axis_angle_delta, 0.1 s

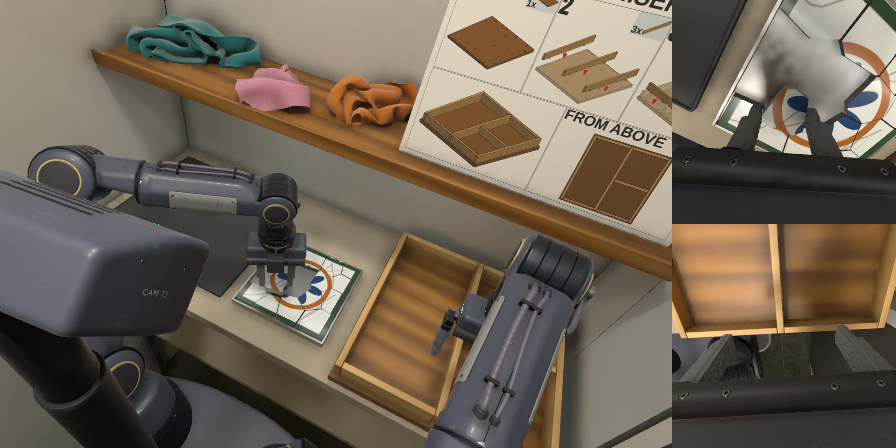R 279 -362 173, 0 0 -100, 0 -100 0, 110. L 357 24 41, 0 0 -100, 47 -88 0, 46. Base. Camera -87 -225 717, 68 21 -70, 41 -91 12

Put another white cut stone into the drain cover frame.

right position: 0.0 0.0 0.0; rotation: -0.38 -0.92 -0.05 0.1
left position: 0.0 0.0 -0.3; gripper: 4.1
